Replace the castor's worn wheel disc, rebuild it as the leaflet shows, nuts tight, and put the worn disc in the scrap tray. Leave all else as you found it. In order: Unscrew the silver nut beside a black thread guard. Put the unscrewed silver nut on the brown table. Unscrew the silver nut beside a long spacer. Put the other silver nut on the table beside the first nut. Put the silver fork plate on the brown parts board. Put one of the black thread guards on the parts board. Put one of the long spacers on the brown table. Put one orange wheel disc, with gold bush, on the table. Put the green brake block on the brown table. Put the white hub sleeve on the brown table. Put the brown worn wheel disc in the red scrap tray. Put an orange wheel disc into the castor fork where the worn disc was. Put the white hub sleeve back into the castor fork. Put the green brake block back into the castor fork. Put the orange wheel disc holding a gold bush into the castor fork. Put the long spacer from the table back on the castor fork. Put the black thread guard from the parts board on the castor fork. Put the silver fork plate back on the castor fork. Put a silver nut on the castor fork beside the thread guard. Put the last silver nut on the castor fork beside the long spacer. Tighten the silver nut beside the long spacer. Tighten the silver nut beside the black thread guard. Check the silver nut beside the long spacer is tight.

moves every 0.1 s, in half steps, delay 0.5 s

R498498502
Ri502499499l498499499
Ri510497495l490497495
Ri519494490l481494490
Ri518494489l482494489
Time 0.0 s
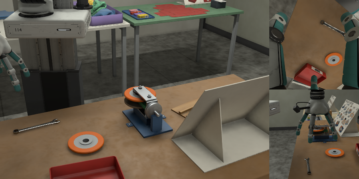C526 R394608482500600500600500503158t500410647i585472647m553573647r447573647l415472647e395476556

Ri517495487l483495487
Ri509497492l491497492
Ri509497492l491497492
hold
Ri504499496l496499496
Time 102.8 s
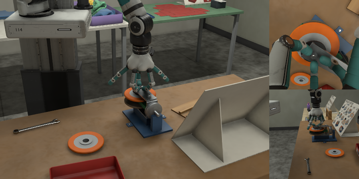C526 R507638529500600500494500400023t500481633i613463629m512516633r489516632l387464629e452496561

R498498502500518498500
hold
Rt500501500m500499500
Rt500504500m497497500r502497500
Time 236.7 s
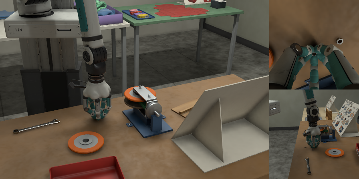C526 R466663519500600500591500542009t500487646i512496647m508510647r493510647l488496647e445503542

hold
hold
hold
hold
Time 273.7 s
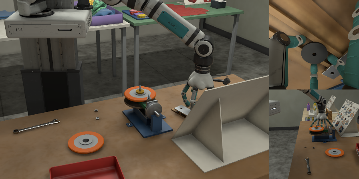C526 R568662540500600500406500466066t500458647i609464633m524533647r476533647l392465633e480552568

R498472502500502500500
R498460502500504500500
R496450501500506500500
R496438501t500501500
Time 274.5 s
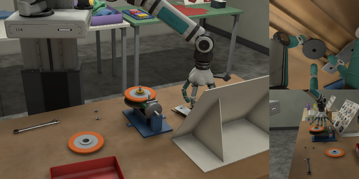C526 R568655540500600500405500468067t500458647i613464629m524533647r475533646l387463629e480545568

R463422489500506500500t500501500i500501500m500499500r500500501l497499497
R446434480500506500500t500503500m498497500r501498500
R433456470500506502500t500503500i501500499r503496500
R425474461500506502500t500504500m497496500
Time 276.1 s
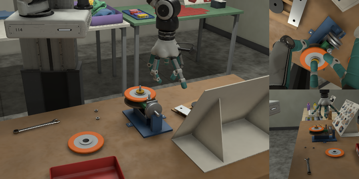C526 R526622518500600500401500484042t500471646i613463629m517523646r483524646l390464632e453498559

R496518499t500502499m499498499r501498499
R495508503t500505498i498500502m497496498r503496498l499500499
Rt500499500i500499500m500499500r500499500l498499498
R498498502t500502499i499500501m499498499r501498499
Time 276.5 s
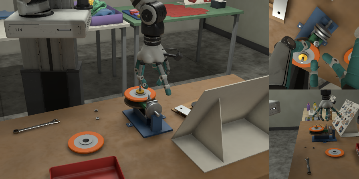C526 R516627512500600500401500487037t500474647i612464629m516521647r484522647l390464632e452498556

Rt500504498i495502504m497496498r502497498l501500500
Rt500507497i494502505m496495497r504495497l504502504
R498498502i494502505l506502505
R498502502i494502505l505502504
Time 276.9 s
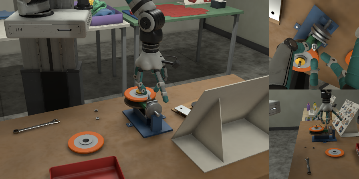C526 R515631512500600500401500488027t500479645i612464630m513518646r487518646l390464632e452499555

R498506502t500494504i506498495m503504503r497504503l495498495
R498512500t500493504l493498494
R498518502m503504503l492497493
R499524504
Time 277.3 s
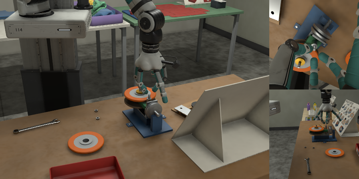C526 R515631512500600500401500488017t500484643i607465634m510513643r490514643l394466636e452499555

R499526504
R500522502
R498516502
R496510501
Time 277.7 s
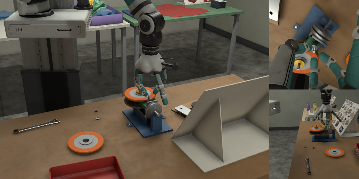C526 R515634512500600500401500488026t500479646i612464630m512517646r487517646l389464631e453501554

hold
R498500502
hold
hold
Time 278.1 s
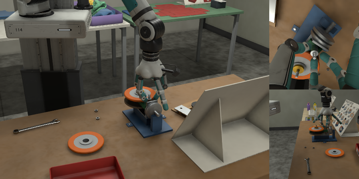C526 R516639512500600500401500488028t500478647i612463629m513517647r487518646l387463629e455504553

R498496502
hold
hold
hold
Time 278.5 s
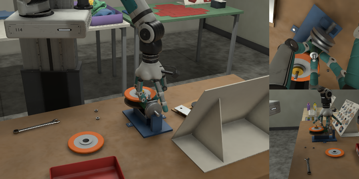C526 R516640512500600500401500488028t500478647i612463629m513517647r487518646l387463629e456505553

R498496502
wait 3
Rt500503500m498497500r501498500
Rt500505500m497496500r503497500
Rt500505500r503496500
Rt500501500m499499500r501500500
Rt500504498i499501501m497496498r502497499l501501501
Rt500501500i501500500m499499500r500499500l500501500
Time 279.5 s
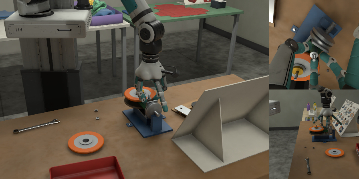C526 R516639512500600500401500488027t500478647i612463629m513517647r487518646l387463629e455504553

Rt500504500m498497500r502496500l499500499
Rm498497501
Rm497496500r502498500
Rm498498498r502498498
Rt500506497i499500501m497496496r503496497l503501503
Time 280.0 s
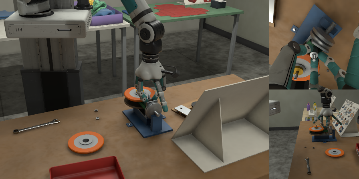C526 R516639512500600500401500488016t500484646i613464629m509512646r490514646l388464630e456504553

Rt500509495i495501504m495494495r505494496l506502505
Ri493502506l506502505
Ri494502505l506502505
Ri494502505l506502505
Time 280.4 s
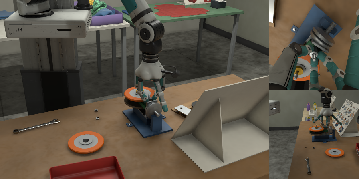C526 R516639512500600500401500488014t500485647i612464630m508511648r490513647l387463629e455504553

R497496504i494502505r504494496l506502505
R497494504l506502504
R498490502l506502504
R498488502
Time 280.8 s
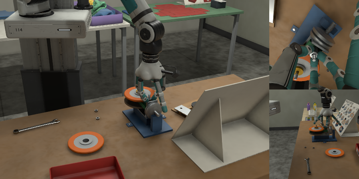C526 R516639512500600500401500488013t500486646i606466635m508511646r491513646l393466634e456504553

R498486502l505501503
R498486502
R498486502
R498488502l502501501
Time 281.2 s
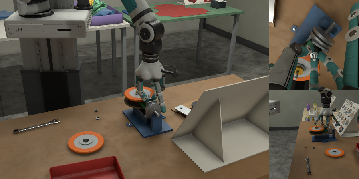C526 R516639512500600500401500488012t500486646i600467640m508511646r491512646l401468640e455504553

R498486502
R496486501
R495486503l502501501
R497486504
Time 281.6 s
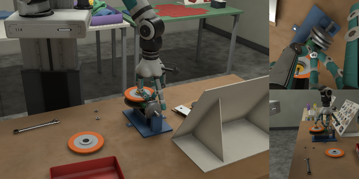C526 R516636512500600500401500488012t500486646i600467640m508511646r491512646l405469643e454503554

R497486504
R497486504
R497484504l502500501
R497484504
